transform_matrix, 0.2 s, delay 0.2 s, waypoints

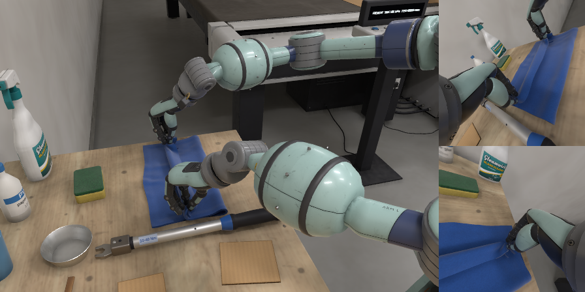R 657 -473 47, 0 0 -100, 78 -63 0, 0, tips 13 39 125, 21 49 125, 3 53 127, -12 47 122. L 647 -215 46, 13 -12 -98, -74 65 -18, 0, tips 14 -36 125, 21 -49 125, 4 -51 125, -12 -47 122. Camera 714 343 555, -20 -81 -55, -97 25 -1
right matrix: 0.626 0.780 0.001 0.657 0.780 -0.626 0.001 -0.473 0.001 0.000 -1.000 0.047; gripper: 0.000; thumb: 0.013 0.039 0.125; index: 0.021 0.049 0.125; middle: 0.003 0.053 0.127; ring: -0.012 0.047 0.122
left matrix: -0.664 -0.737 0.128 0.647 -0.748 0.653 -0.122 -0.215 0.006 -0.177 -0.984 0.046; gripper: 0.000; thumb: 0.014 -0.036 0.125; index: 0.021 -0.049 0.125; middle: 0.004 -0.051 0.125; ring: -0.012 -0.047 0.122

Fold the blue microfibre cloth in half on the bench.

right matrix: 0.698 0.716 -0.003 0.680 0.716 -0.698 -0.008 -0.474 -0.008 0.003 -1.000 0.035; thumb: 0.016 0.055 0.119; index: 0.020 0.043 0.122; middle: 0.005 0.047 0.124; ring: -0.012 0.048 0.122
left matrix: -0.671 -0.728 0.140 0.672 -0.742 0.657 -0.136 -0.214 0.007 -0.195 -0.981 0.034; thumb: 0.016 -0.051 0.120; index: 0.020 -0.040 0.121; middle: 0.004 -0.048 0.124
